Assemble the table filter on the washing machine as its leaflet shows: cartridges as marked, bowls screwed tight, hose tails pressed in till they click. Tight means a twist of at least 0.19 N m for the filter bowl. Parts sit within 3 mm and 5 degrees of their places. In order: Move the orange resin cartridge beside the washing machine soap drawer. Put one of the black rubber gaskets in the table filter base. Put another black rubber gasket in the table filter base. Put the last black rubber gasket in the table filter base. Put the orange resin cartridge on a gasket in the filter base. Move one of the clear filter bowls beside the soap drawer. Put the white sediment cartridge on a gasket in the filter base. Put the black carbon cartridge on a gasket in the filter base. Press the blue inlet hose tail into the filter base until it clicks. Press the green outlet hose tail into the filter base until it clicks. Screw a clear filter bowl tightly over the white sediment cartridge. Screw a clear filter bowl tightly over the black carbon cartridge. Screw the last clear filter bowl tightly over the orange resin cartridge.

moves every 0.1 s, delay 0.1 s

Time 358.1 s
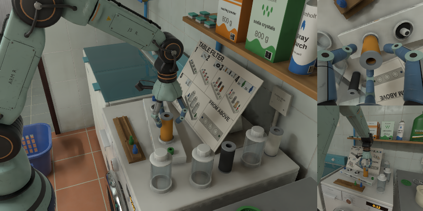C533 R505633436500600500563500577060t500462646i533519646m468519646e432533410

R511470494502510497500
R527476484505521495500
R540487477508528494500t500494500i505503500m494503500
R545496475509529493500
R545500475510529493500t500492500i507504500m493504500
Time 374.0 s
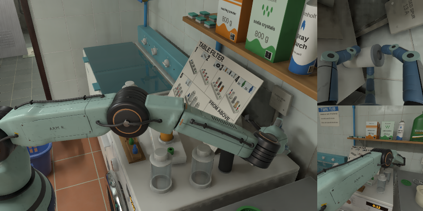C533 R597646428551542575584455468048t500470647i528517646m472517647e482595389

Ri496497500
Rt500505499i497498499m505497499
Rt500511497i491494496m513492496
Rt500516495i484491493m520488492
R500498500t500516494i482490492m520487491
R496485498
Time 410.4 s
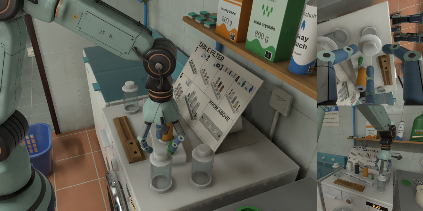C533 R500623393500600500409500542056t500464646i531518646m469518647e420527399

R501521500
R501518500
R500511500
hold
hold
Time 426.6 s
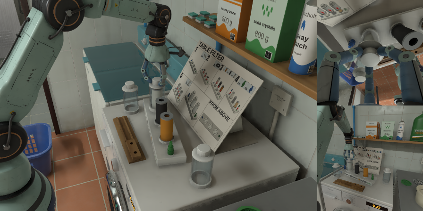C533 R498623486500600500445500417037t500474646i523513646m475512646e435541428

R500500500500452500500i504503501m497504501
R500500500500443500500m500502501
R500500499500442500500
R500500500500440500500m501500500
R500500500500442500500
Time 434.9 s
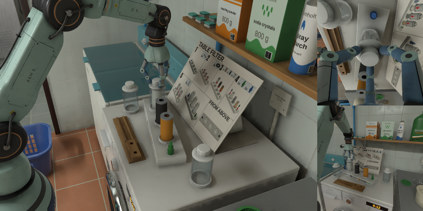C533 R498624486501600500599499483043t500472646i525515646m474515646e435541428

Rt500505500
Rt500499500i497498501m503498501
R501500500t500499500i497498501m503498501
Ri496498500m504498500
Ri499500500m505497500
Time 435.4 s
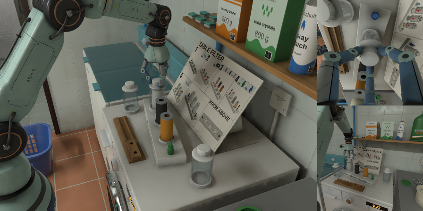C533 R498624486500600500599500485036t500473647i522512647m477513647e436541429

Rt500507498i493497497m507497497
Rt500513495i486492493m514493493
R500501500500504500500t500517492i480489489m519489489
R500500500500521500500t500516493
R500500500500539500500m518489491
R500500500500547500500
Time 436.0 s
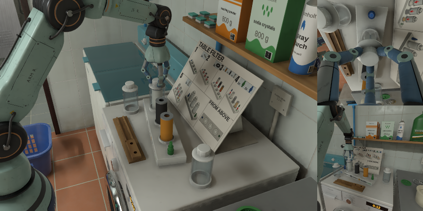C533 R498624486500600500593500463032t500475646i521511646m480512646e436541429

R500500500500548500500i481490491
R500500500500549500500
R500500501500547499500
R501500501500541499500
R501500501500535500500
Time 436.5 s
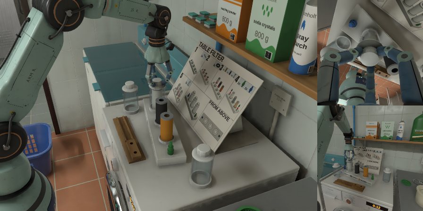C533 R497624486500600500529500404032t500475646i522510646m481513646e436541428

R501500500500526500500i479492490m516486491
R502500500500519500500t500514494i478494490m514485491
R502500500500513500500
R502500500500509500500i477496490m513483491
hold
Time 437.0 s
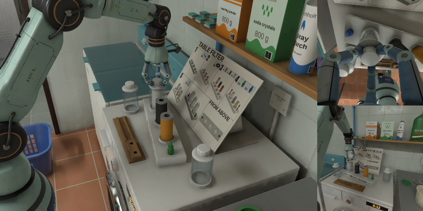C533 R497624486500600500491500400032t500475646i523508646m482514646e435541429

hold
Rt500511496i484494494m511490494
Rt500504499i494499498m503495498
Rt500499500i501500500m499500500
Rt500497500i503502500m497501500
R501500500t500495500i505503500m496502500
Rt500489500i509507500m489504500
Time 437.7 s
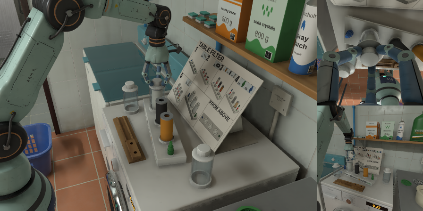C533 R498624486500600500489500401038t500473646i525509646m479516646e436541429

Rt500492500i506507500m488503500
Rm492501500
Ri501503500m497499500
Rm500499500
R500498500500498500500
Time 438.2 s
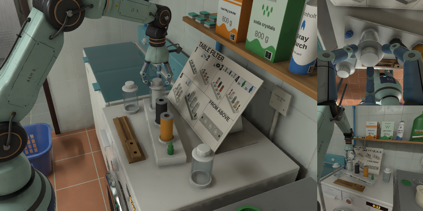C533 R498624486500600500489500401056t500464646i531517646m468519646e436541429

R499487500500486500500i500501500
R498477500500472500500
R496478501500462500500
R494484503500457500500
R492489504500456500500
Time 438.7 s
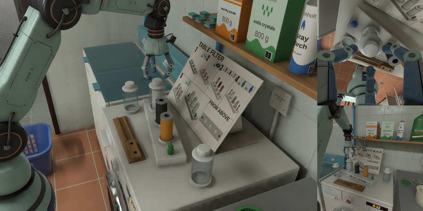C533 R496615487500600500535500406056t500464646i531518646m469518646e434540428

R491493504500456500500
R491495504500456500500
R491497504500455501500
R491499504500455501500
R490500504500455500500
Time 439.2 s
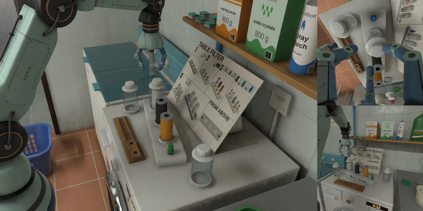C533 R491612489500600500593500464056t500464646i531518646m469518646e431538427

R490501504500456500500
R490502504500455500500
R490503504500455500500
R489503505500455500500
R489503505500455500500
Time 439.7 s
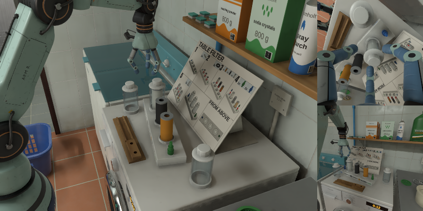C533 R486613491500600500588500547056t500464646i531518646m469518646e429537427

R490504505500456500500
R490505505500456500500
R490504505500455500500
R490504504500456500500
R490505504500456500500
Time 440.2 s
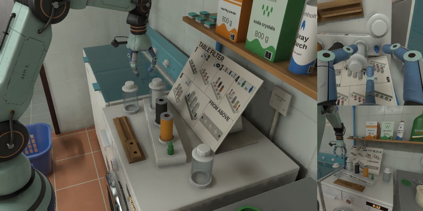C533 R480615494500600500522500597056t500464646i531518646m469518646e427536427

R490505504500456500500
R490505504499455500500
R490504504500456500500
R491504504500456500500
R491505503500455500500
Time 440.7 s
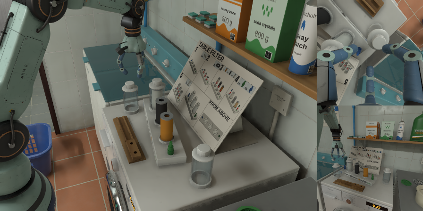C533 R475618496500600500442500581056t500464646i531518646m469518646e425535427

R491506503500455500500
R492506503500455500500
R493507503500455500500
R494508503500456500500
R496508502500459500500
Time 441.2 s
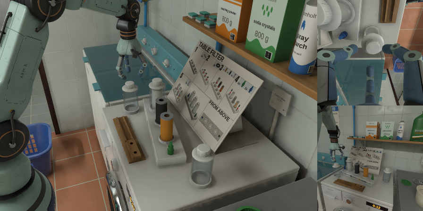C533 R470622498500600500400500509056t500464646i531518646m469518646e424535428

R498505501500474500500
R499502500
hold
hold
R499509498
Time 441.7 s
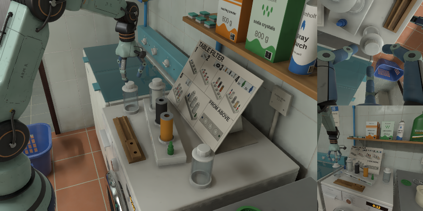C533 R469623498500600500403500477056t500464646i531518646m469518646e424535428

R499518496
R499520497
R499518499
R499512500
hold
